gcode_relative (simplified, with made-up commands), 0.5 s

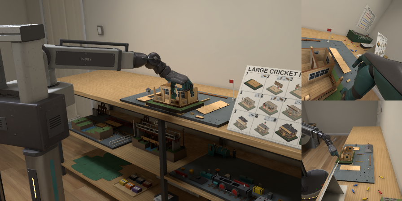R 488 -499 115, 23 -10 -97, 18 -97 15, 41, tips 15 6 120, 15 88 118, 6 36 87, -8 32 79, -18 33 70. Base. Camera -1060 -1054 550, 87 41 -27, 42 -91 -5

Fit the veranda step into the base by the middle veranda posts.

G91 G1 X-26.7 Y-56.0 Z-10.6 A4.8 B-8.0 C-18.5 S31.3
M100 (thumb) 0.1 7.5 -10.3
M100 (index) -0.2 -6.3 -8.7
M100 (middle) 0.0 1.2 0.4
M100 (ring) 0.0 0.4 -0.3
M100 (little) -0.5 -0.2 0.7
